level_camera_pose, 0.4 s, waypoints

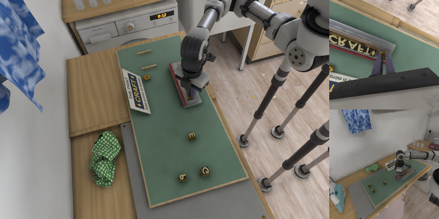R 45 691 505, 0 100 0, 76 0 -65, 9. Base. Camera 1624, -7 84 53, 100 8 0
R511673376500600500576500435009 B500500500

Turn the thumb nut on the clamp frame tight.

R511673377500600500500500400010
